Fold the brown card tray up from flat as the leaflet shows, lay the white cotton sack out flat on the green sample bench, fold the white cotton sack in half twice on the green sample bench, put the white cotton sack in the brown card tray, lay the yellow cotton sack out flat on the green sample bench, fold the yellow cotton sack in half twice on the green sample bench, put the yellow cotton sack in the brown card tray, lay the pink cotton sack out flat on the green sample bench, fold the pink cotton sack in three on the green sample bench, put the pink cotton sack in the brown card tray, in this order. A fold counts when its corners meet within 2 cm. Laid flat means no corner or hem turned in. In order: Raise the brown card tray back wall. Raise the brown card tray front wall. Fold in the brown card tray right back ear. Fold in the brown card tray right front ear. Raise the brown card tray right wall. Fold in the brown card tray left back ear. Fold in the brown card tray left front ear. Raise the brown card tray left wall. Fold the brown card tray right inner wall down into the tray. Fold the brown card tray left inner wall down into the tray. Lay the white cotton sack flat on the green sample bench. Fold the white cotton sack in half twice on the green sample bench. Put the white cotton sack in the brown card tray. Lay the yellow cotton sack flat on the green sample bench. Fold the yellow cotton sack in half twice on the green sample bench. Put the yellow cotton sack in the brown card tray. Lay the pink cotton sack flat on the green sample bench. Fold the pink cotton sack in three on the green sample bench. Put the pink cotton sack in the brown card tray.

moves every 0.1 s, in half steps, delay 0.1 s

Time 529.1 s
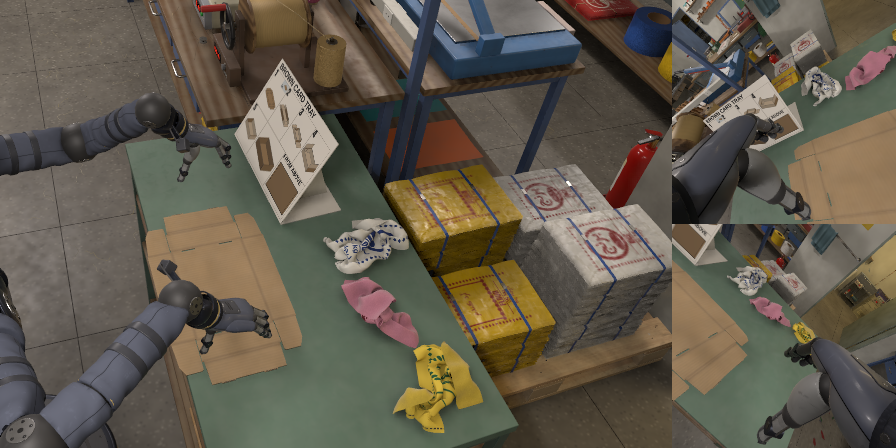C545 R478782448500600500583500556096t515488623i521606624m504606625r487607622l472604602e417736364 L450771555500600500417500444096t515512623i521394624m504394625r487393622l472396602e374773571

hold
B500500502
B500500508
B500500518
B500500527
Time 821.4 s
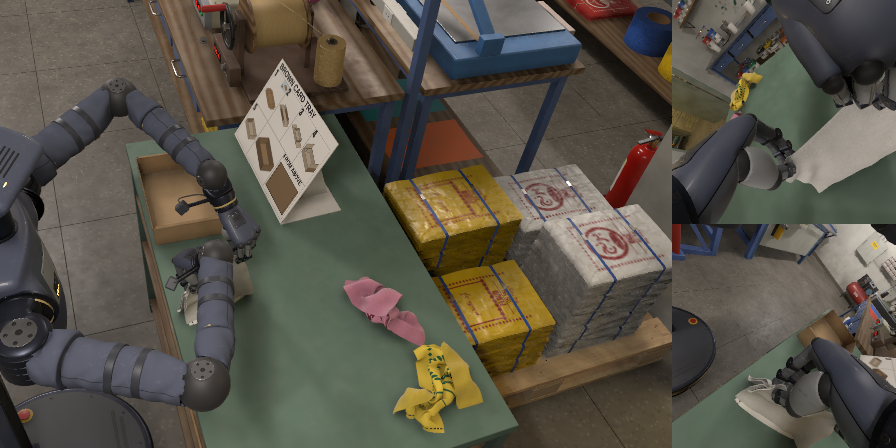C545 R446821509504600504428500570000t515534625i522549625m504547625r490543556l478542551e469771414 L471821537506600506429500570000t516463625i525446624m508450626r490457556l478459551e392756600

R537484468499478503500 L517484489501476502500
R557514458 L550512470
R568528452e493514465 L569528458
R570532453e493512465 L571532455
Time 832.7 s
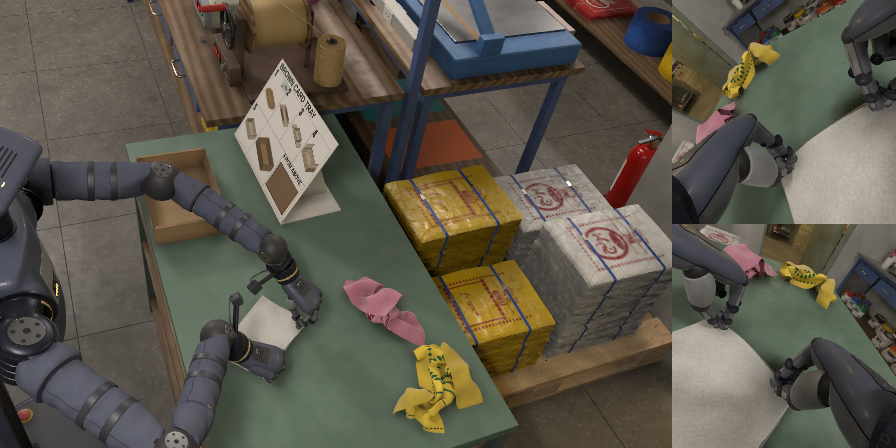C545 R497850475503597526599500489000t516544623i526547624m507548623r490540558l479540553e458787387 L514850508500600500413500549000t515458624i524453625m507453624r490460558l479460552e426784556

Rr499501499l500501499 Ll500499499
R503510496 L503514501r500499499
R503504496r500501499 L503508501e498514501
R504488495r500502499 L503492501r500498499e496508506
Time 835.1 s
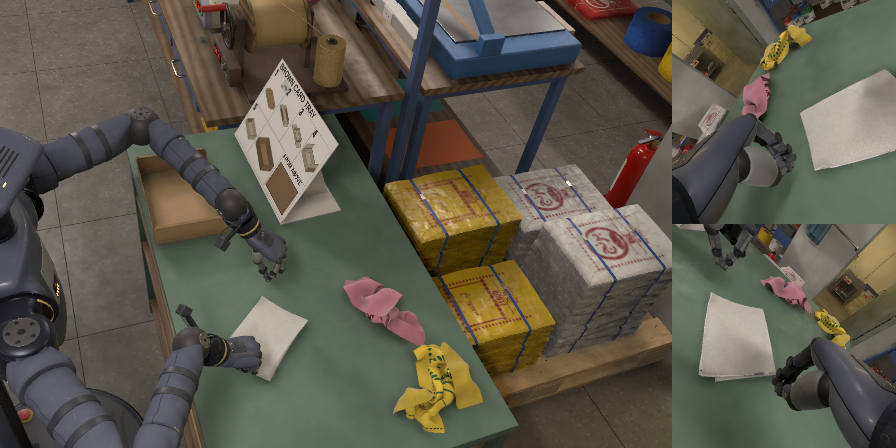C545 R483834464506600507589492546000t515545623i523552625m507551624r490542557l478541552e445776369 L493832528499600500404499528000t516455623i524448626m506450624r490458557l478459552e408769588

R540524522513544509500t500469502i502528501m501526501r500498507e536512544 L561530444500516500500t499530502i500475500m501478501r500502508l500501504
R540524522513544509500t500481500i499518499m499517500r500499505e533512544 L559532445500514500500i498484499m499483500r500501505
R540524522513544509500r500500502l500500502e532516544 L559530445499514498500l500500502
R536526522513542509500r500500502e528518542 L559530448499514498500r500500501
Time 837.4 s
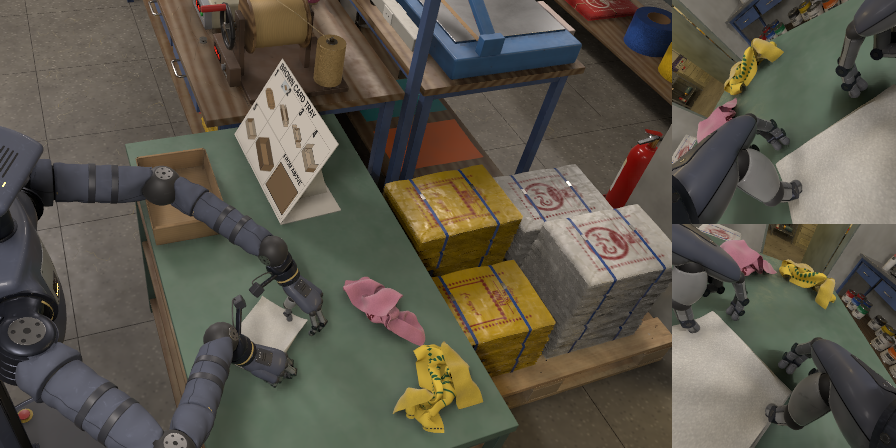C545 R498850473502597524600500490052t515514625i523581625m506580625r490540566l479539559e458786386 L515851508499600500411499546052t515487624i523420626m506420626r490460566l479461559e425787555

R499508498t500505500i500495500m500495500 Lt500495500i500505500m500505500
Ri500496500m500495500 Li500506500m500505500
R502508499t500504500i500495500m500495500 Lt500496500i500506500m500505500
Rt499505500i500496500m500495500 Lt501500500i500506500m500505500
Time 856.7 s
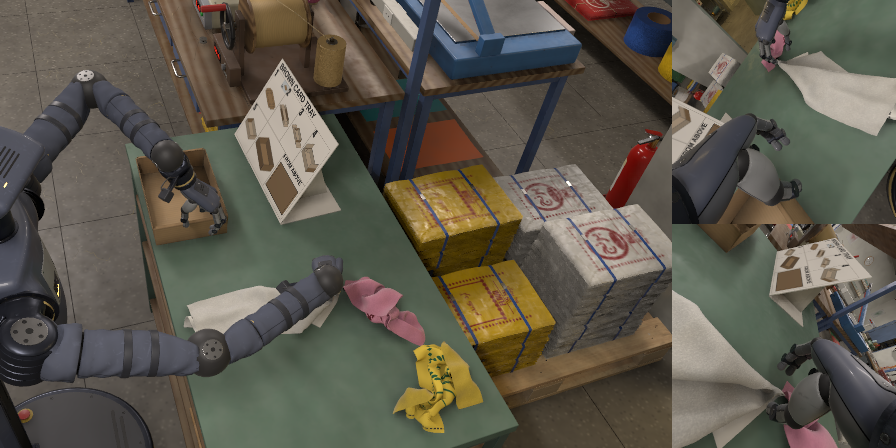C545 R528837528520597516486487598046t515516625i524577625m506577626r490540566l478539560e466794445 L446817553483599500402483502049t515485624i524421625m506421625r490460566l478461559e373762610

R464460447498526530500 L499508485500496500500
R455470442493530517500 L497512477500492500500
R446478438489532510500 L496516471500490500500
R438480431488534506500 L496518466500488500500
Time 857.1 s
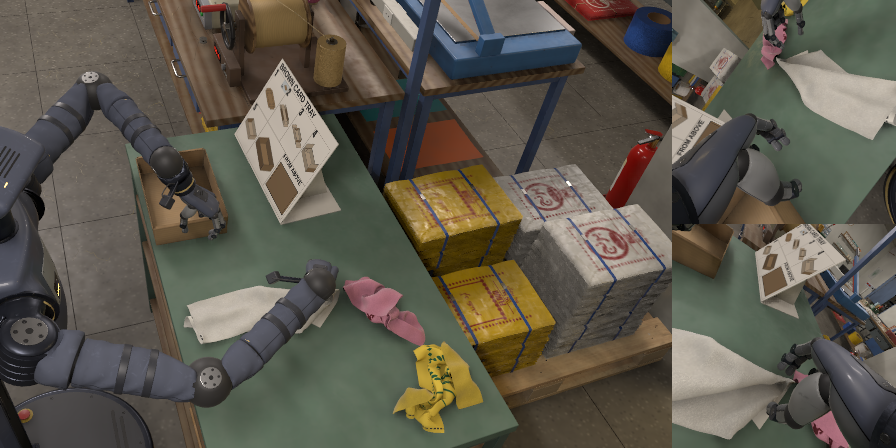C545 R519829517501599512509488599046t515516625i524577625m506578626r490540566l478539560e468792428 L446819550482598500402482498049t515485624i524421625m506421625r490460566l478461559e376762609

R431478425485536505500 L496522466500488500500
R430476424483538506500 L495522464500486500500
R430478424483538506500e484468425 L495522464500486500500
R429480426483538506500e482470433 L497522463500486500500
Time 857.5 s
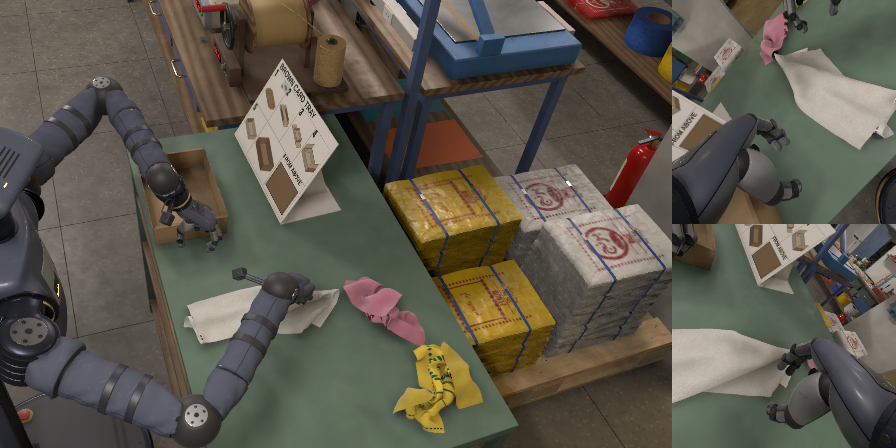C545 R503824499499600500539501592046t515516625i524577625m506578626r490540566l478539560e466789405 L445824541482598498402482487049t515485624i524421625m506421625r490460566l478461559e382763607

R425488428484536508500e480474438 L499522462500486500500
R420500435485532510500 L499522462501486502500
R416514442485528510500 L499520462499484503500
R413522448486526512500 L500520464499482503500
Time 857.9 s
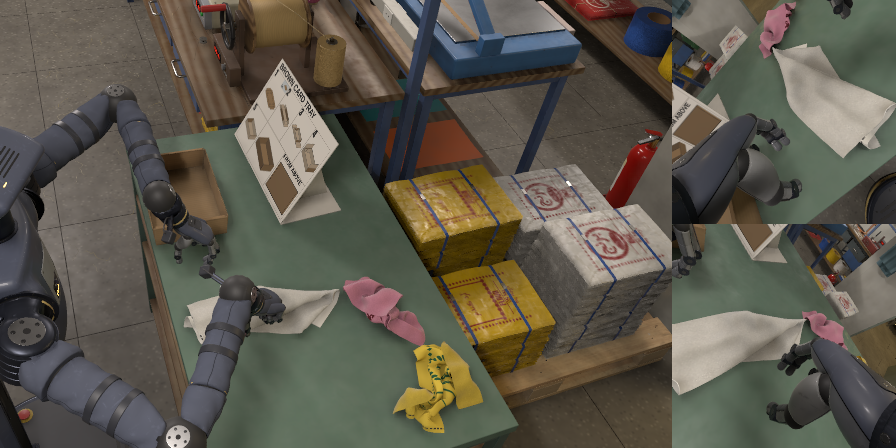C545 R488822485493599491559511580046t515516625i524577625m506578626r490540566l478539560e461784391 L445828534482598496404481478049t515485624i524421625m506421625r490460566l478461559e391765602

R415524451488526511500 L501522466499484503500
R430522459489520510500 L502518472499486503500
R451516471490514507500 L501512479499490503500
R473508487 L499506489
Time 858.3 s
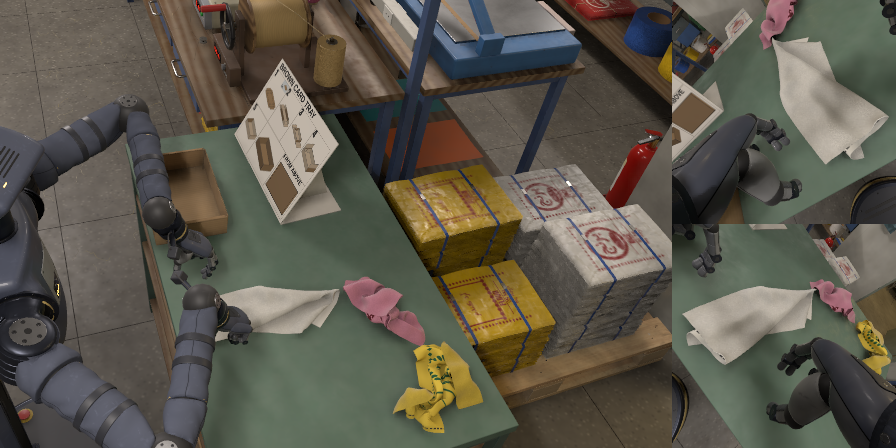C545 R469827473483597485572522565046t515516625i524577625m506578626r490540566l478539560e457784384 L445833526480598493408479466049t515485624i524421625m506421625r490460566l478461559e400767596

R491502496499502503500
hold
hold
hold
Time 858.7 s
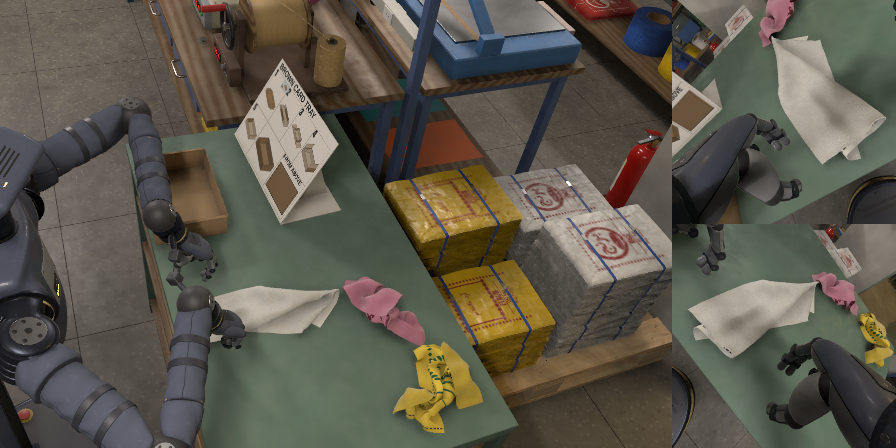C545 R466828472482597484573524563046t515516625i524577625m506578626r490540566l478539560e456784383 L445833526480598493409479465049t515485624i524421625m506421625r490460566l478461559e401768595

hold
L504516487503496492500t500499500i500501501m500501500e517502485
L505534470506494486500
R500500500 L507550456509494482500i500501500
L509558455510494479500
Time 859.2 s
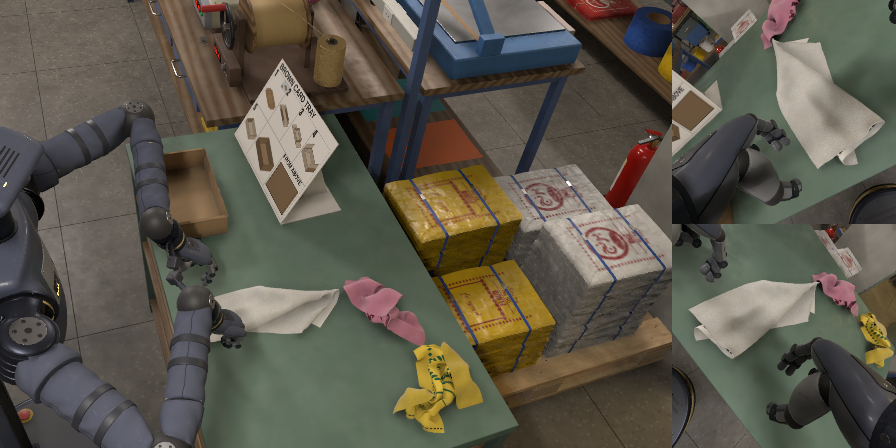C545 R466828472482597484573524563046t515516625i524577625m506578626r490540566l478539560e456784383 L445836524484598494409483463049t515485624i524421626m506421625r490460566l478461559e405769592

L506554468505496484500
L502544486503498492500
L499532498
L498524501e503508496
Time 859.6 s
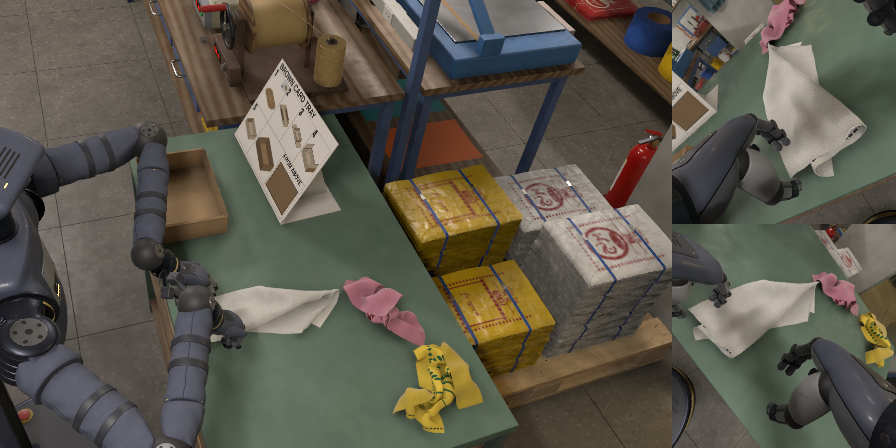C545 R467828472482597484573524564046t515516625i524577625m506578626r490540566l478539560e456784383 L447847516496600498409495460048t515484624i523422625m506422625r490460566l478461559e412777583

hold
L498506501
Li500499500
L498506501m500499500
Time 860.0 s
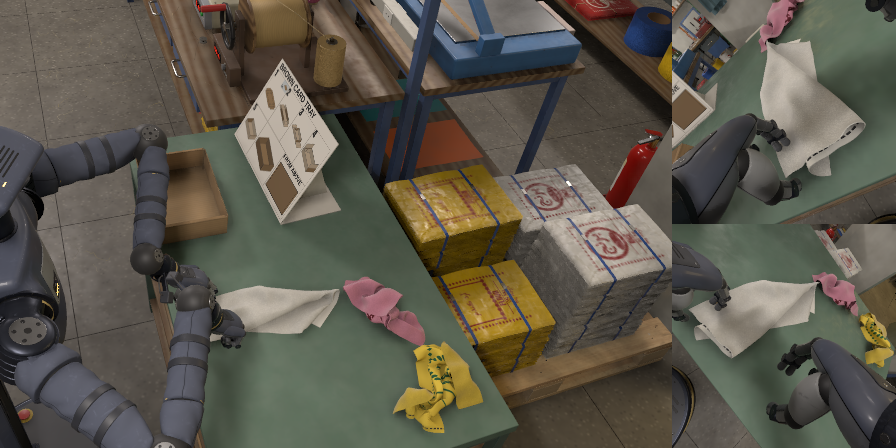C545 R466828472482597484573524564046t515516625i524577625m506578626r490540566l478539560e456784383 L447851516497600499409497460047t515484624i523423625m506423625r490460566l478461559e412778583

Lm500498501
Li501498501
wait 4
Lt500495500i500505500m500505500
hold
Lt500495500i500506500m500505500
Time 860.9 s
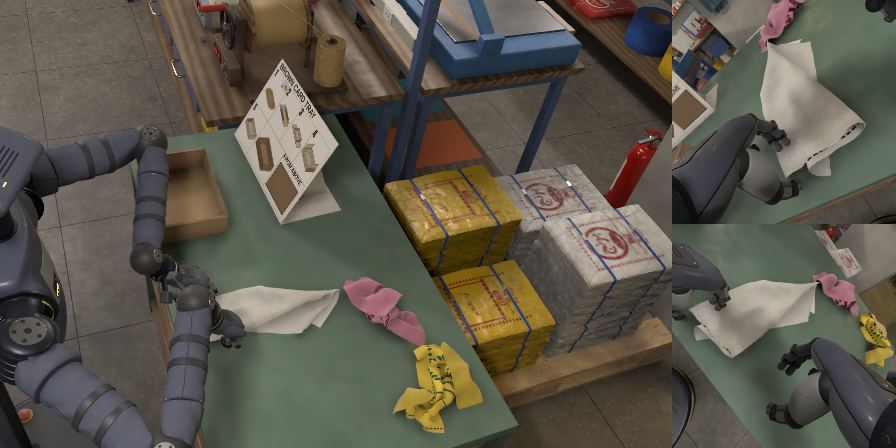C545 R466828472482597484573524564046t515516625i524577625m506578626r490540566l478539560e456784383 L447851516498600499409498459043t515482624i524424626m506424625r490460566l478461559e412778583

Lt500496500i500505500m500505500
Lt500496500i500505500m500505500
Lt500496500i500505500m500505500
Lt500496500i500505500m500505500
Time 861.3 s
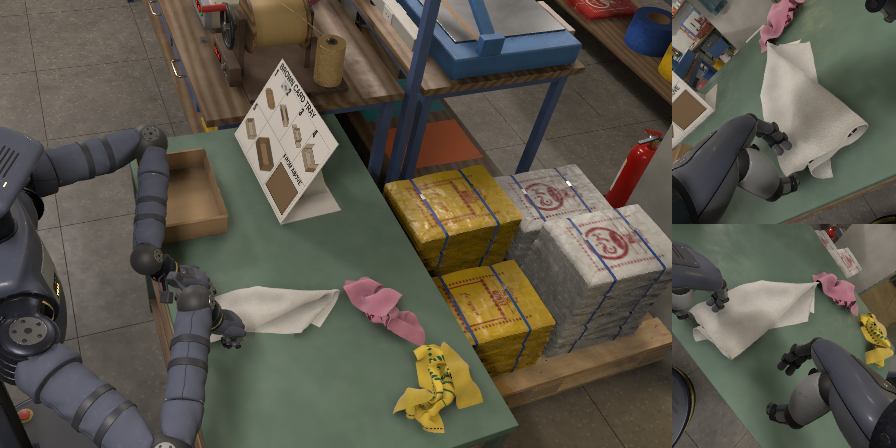C545 R466828472482597484573524564046t515516625i524577625m506578626r490540566l478539560e456784383 L448851516498600499409497460032t515477625i524430625m506430625r490460566l478461559e412778583

Lt500495500i500505500m500505500
Lt500495500i500505500m500505500
Lt500495500i500504500m500505500
L496508502t500495500i500504500m500504500
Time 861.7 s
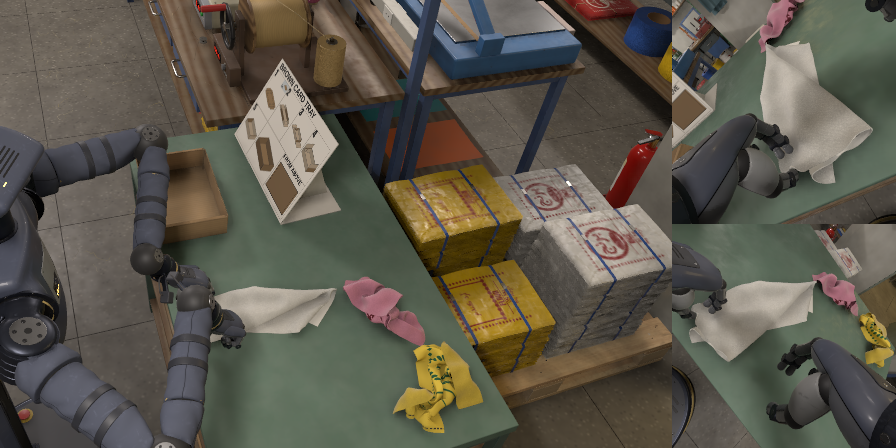C545 R466828472482597484573524564046t515516625i524577625m506578626r490540566l478539560e456784383 L448851516497600499409497460020t515472625i523437625m506436625r490460566l478461559e412778583

Lt500495499i500504500m500504500
Lt500495500i500503501m500504501
L498506501t500495500i500503501m500504501
Lt499495500i500504500m500504500
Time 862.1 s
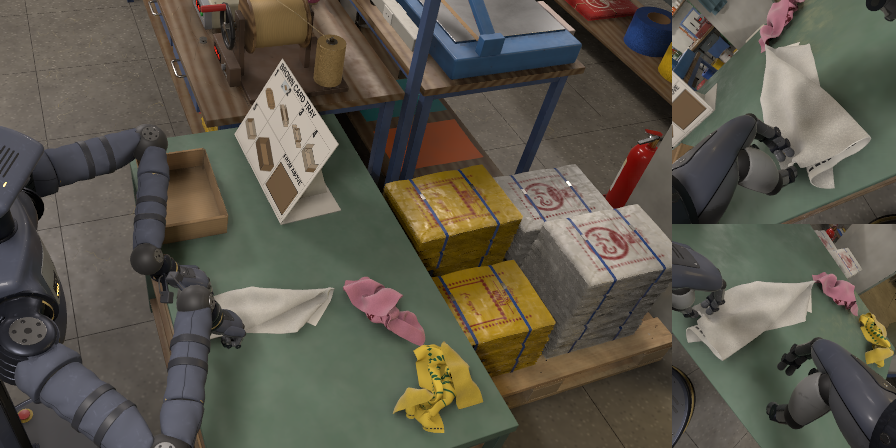C545 R466828472482597484573524564046t515516625i524577625m506578626r490540566l478539560e456784383 L448851516497600499409497460011t516468625i523442625m506441625r490460566l478461559e412778583

Lt499493500i500505500m500506500
Lt499493499i500505500m500505500
Lt499493499i500505500m500505500
Lt500498499i500505499m500506500
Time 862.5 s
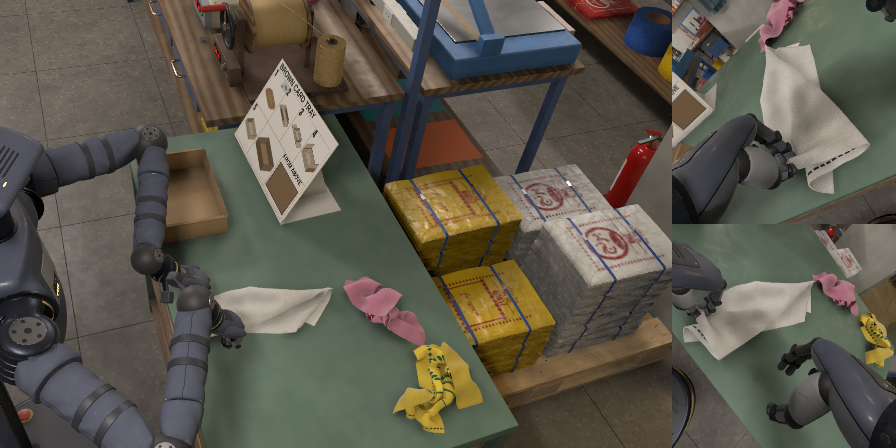C545 R466828472482597484573524564046t515516625i524577625m506578626r490540566l478539560e456784383 L448851516497600499409497460002t515464625i523448626m507446626r490460566l478461559e412778583

L498506501t500498499i500505499m500506500
Lt500495498i500502499m500501499
Lt500489497i499503499m499501498r500500499
Lt501485496i498505498m499503497r500500497l501500497
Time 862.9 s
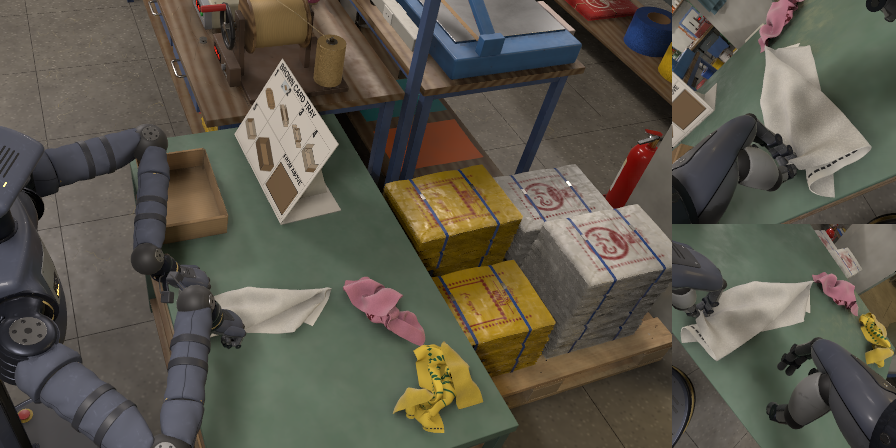C545 R466828472482597484573524564046t515516625i524577625m506578626r490540566l478539560e456784383 L448851516497600499409497460000t515465625i524450625m507449625r490460566l478461559e412778583

Lt501485496
Lr500500497
Lt502480493i497509496m499508496r500500497l501499498
Lt503475490i497512495m499510495l501499498
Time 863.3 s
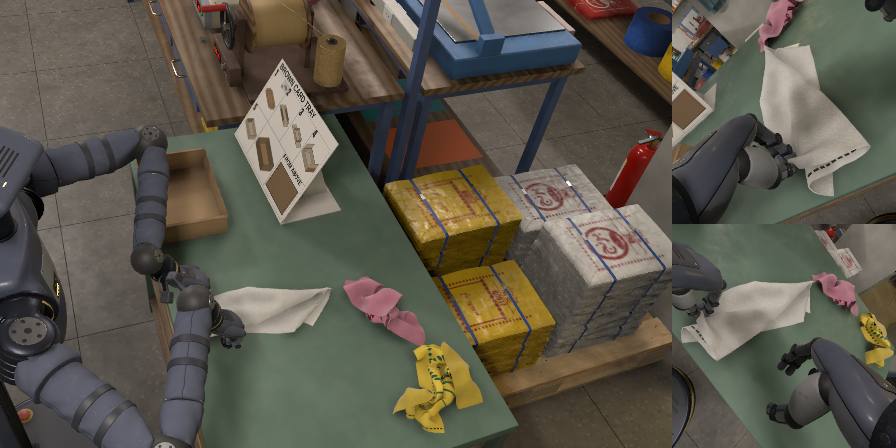C545 R466828472482597484573524564046t515516625i524577625m506578626r490540566l478539560e456784383 L447851516497600499409497460000t515462625i524449626m506448625r490460563l479461556e412778583

L499502503r500500497l500499498
L497496504t503475490i496512495m500510495r500500497l500500498
L496480509l500500498
L494456514r500499497l500499498
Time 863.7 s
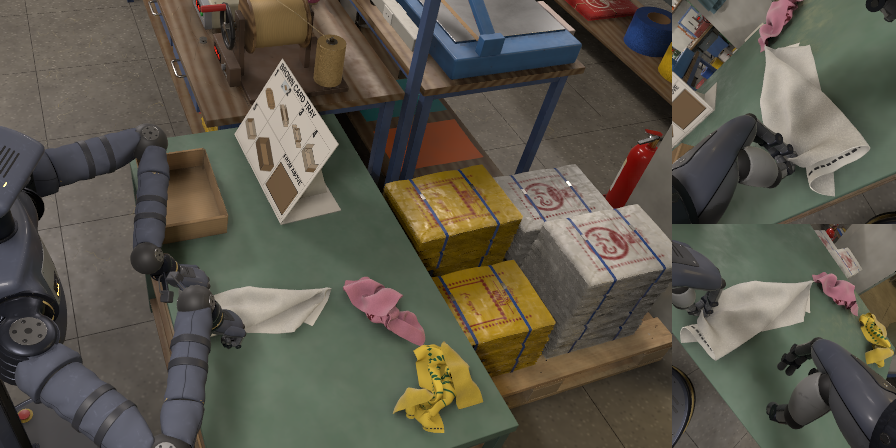C545 R467828472482597484573524564046t515516625i524577625m506578626r490540566l478539560e456784383 L447850516496600499409496460000t515460624i525449626m506449625r490460559l479460553e412778583

L495446516m499510494
L494452514l500499499
L496468509i497514494r499499499l500499499
hold
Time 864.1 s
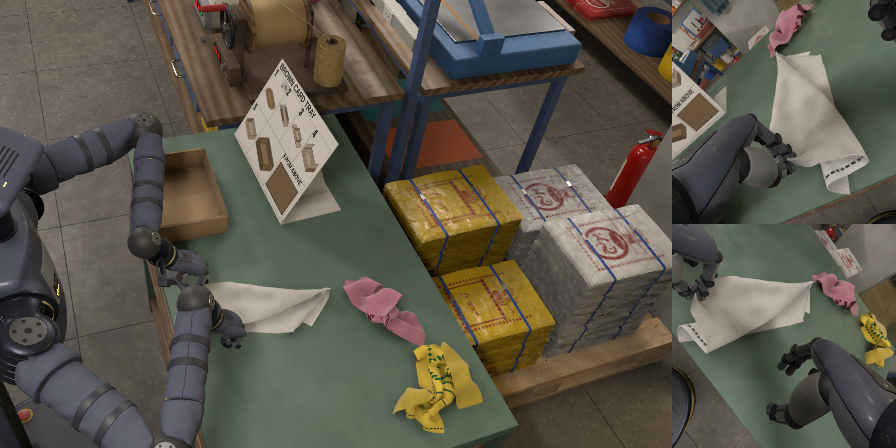C545 R466828472482597484573524564046t515516625i524577625m506578626r490540566l478539560e456784383 L446841519497600499409496460000t515460624i524448626m507450625r490459557l479459552e409773587

Lt502477490r500498499
Li494511495
Lt502476490i493511496m497511495
hold
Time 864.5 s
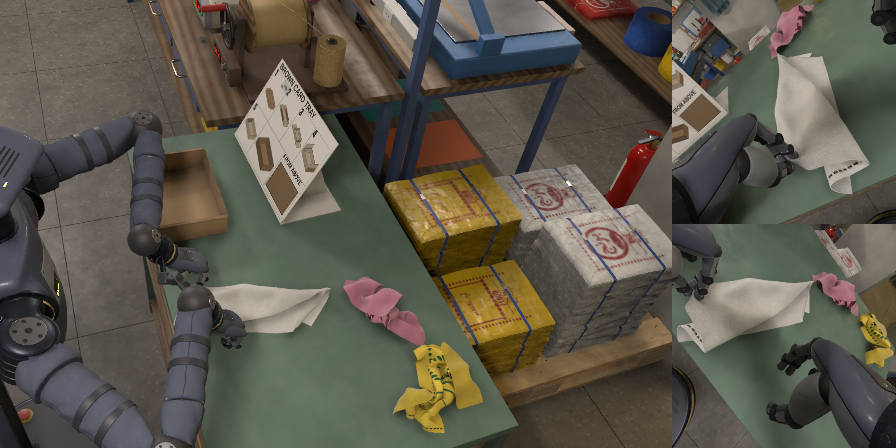C545 R466828472482597484573524564046t515516625i524577625m506578626r490540566l478539560e456784383 L446839520496600499409496460000t515459624i526450626m507450625r490457556l478458551e409771588

Li495513495
hold
L499494503m502504498e497490504
L501482511498504501500e488478511
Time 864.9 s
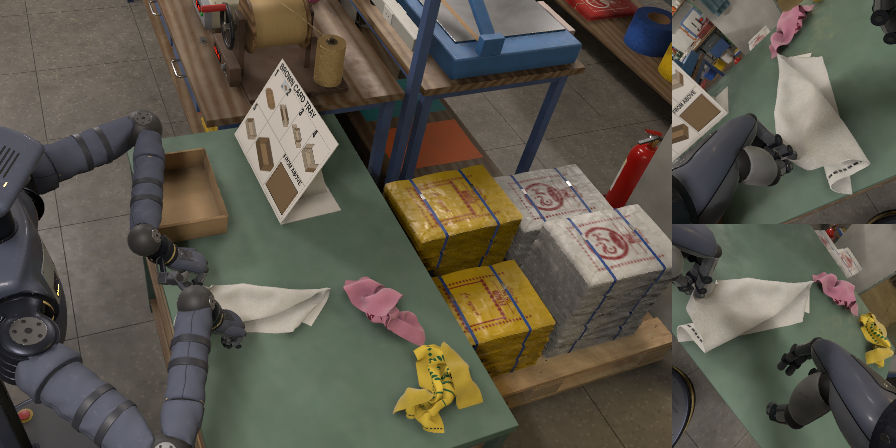C545 R466828472482597484573524564046t515516625i524577625m506578626r490540566l478539560e456784383 L446839520496600499409496460000t514457624i525449626m503456622r490457556l478458551e409772587

L501466520499508503500m501504497e476474523
L501452529499512503500t503478490i495515494m499506496e464468532
L503446537497514504500
L503448541497516504500i493514494
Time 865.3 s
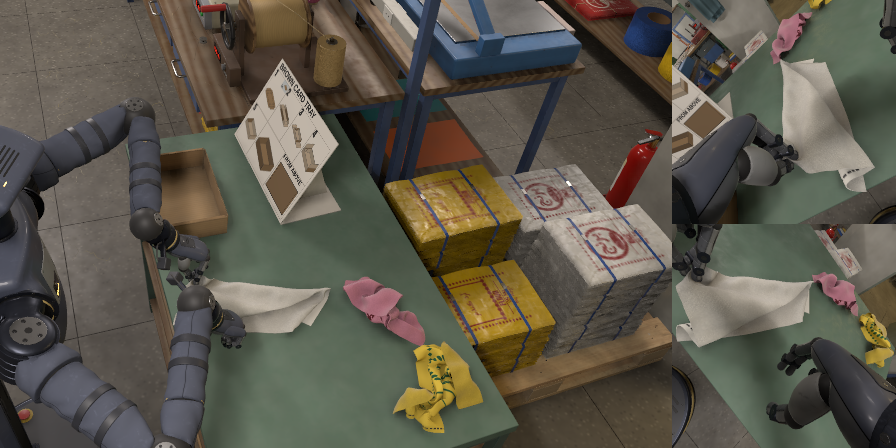C545 R466828472482597484573524564046t515516625i524577625m506578626r490540566l478539560e456784383 L446831524495600498406494466000t515456624i528450626m505456622r490457556l478458551e404766592

L501460547496516502500i492512495
L497476555494516501500
L492490564493516499500i493514494
L491498570492516497500
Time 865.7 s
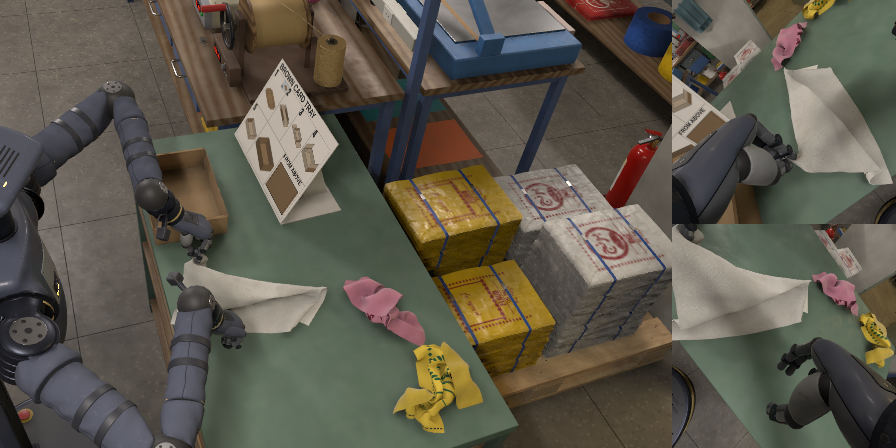C545 R467828472481597484573524564046t515516625i524577625m506578626r490540566l478539560e456784383 L446823535493600496403492478000t513456623i524448626m505456622r490457556l478458551e390762602

L492500563490516498500
L493500548493512499500
L496500531497508499500
L500500513
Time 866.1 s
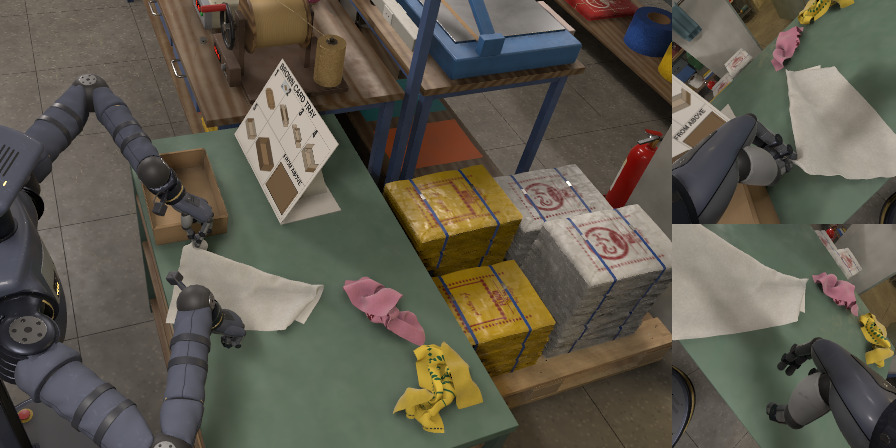C545 R466828472482597484573524564046t515516625i524577625m506578626r490540566l478539560e456784383 L445823547493599491401492488000t514456623i525448626m505456622r490457556l478458551e373765611

hold
hold
hold
hold
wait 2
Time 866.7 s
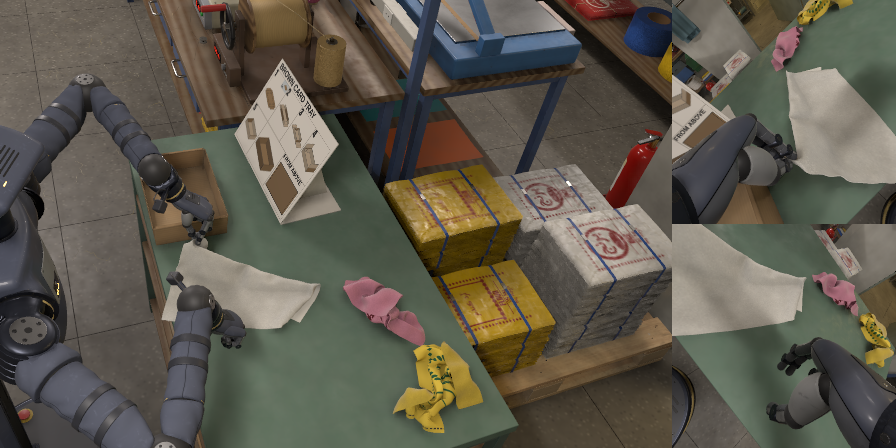C545 R466828472482597484573524564046t515516625i524577625m506578626r490540566l478539560e456784383 L445823548493599491401492489000t514456623i525448626m505456622r490457556l478458551e370766612

R496502509500504500500 L511506508499504498500e499496498
R490504521500508500500 L524512517499508498500
R488506533498514501500 L538518526499510498500
R486506543500518500500 L548524532499514498500
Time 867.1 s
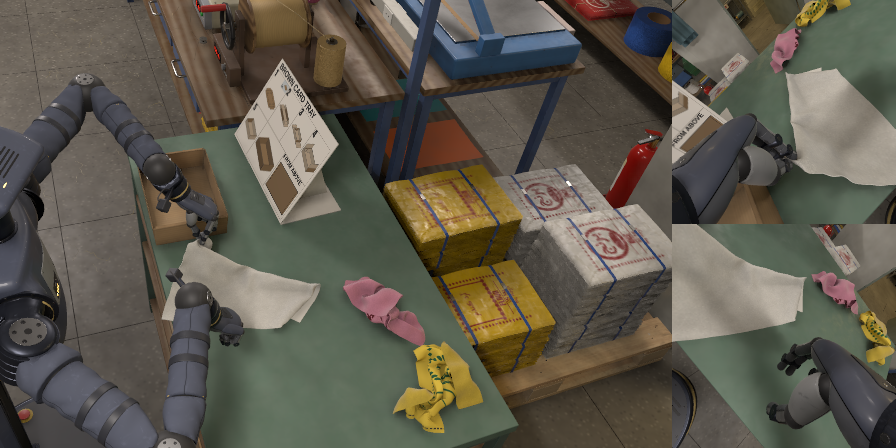C545 R465828475481597485576525560046t515516625i524577625m506578626r490540566l478539560e458785386 L448825551494599491400493493000t514456623i525448626m505456622r490457556l478458551e370766612

R483508547500520500500e526504556 L552526536500516496500
R482508545499520498500 L552524536500514496500
R481506546499518498500 L551524534500514496500
R481506546500518500500 L552524536500516496500
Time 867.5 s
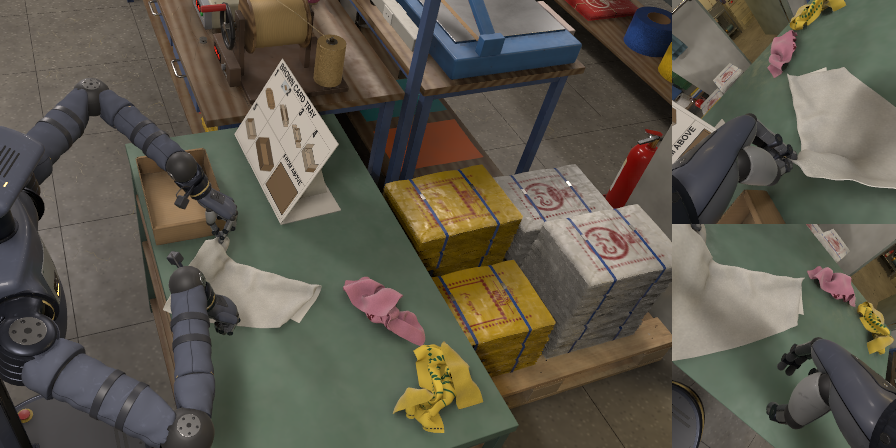C545 R462830485479597487584524548046t515516625i524577625m506578626r490540566l478539560e463786398 L460830558495599491400495504000t514456623i525448626m505456622r490457556l478458551e373769611

R482508545500518500500 L552526536500516496500
R482508545500520500500 L554524535498514496500
R482508545500520500500 L552524536500514496500e529512487
R482508545500518500500 L550524533500514496500e530510489
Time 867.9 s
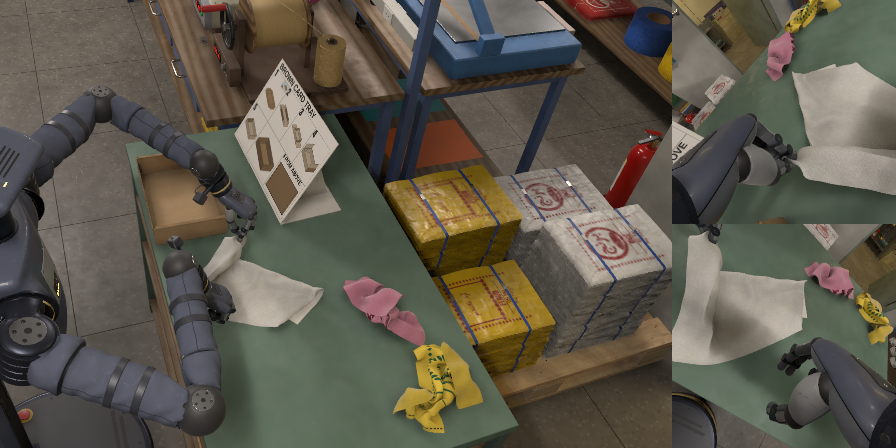C545 R458832495477597490590525536046t515516625i524577625m506578626r490540566l478539560e467789411 L472836566496599491401498516000t514456623i525448626m505456622r490457556l478458551e378772609

R484506535500514500500 L540520527501512497500
R489504523500510500500 L529514521501508497500
R495502512500506500500 L514506511
L504500503499502498500
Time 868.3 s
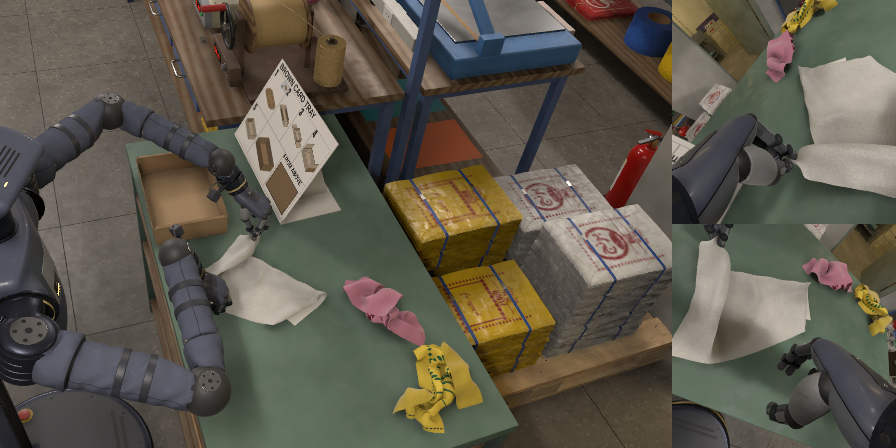C545 R455833502476597493593525527046t515516625i524577625m506578626r490540566l478539560e468791422 L480840572497600491403499523000t514456623i525448626m505456622r490457556l478458551e384775607

hold
hold
R500500500
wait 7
R492500520501506497500e502494526
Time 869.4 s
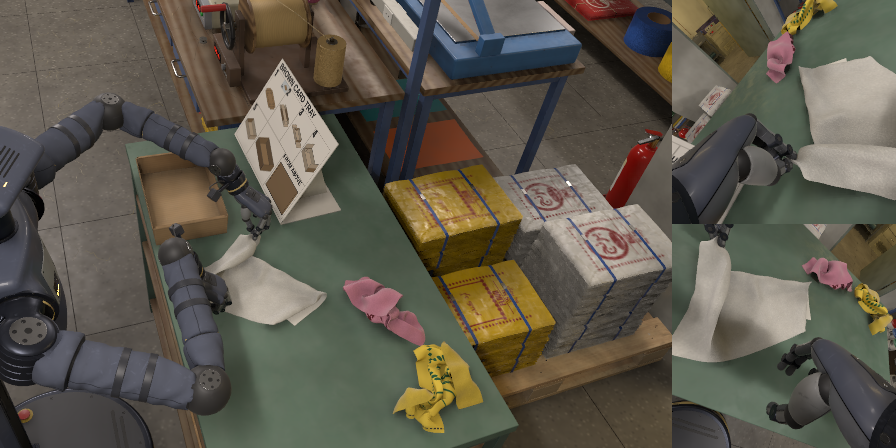C545 R455833502476597493593525526046t515516625i524577625m506578626r490540566l478539560e468791423 L480840572498600491403500524000t514456623i525448626m505456622r490457556l478458551e384775607

R482502540502512495500e505482554
R473502566501518493500e504458588
R466504583502524490500e496444615
R463506591501526488500e486446622
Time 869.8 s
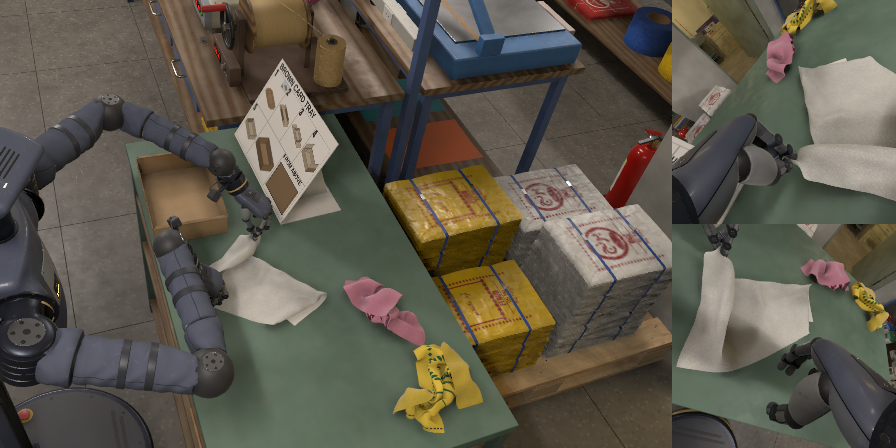C545 R452833510479598495596522519046t515516625i524577625m506578626r490540566l478539560e469787434 L480840571498600491403500524000t514456623i525448626m505456622r490457556l478458551e384776607

R461512587501526488500e472458622
R462526580502526486500e462488614
R463540573501526484500e453524602
R468548557501520484500e454540582
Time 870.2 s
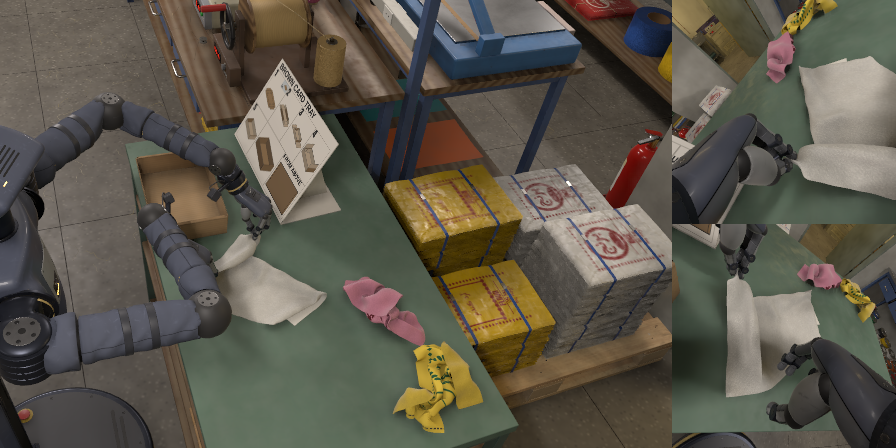C545 R444837530488599499599512499046t515516625i524577625m506578626r490540566l478539560e464778460 L480840572498600491403500524000t514456623i525448626m505456622r490457556l478458551e384775607

R477548539501514488500e462548553
R489546519e474556524
R496540505501502497500
R501532497
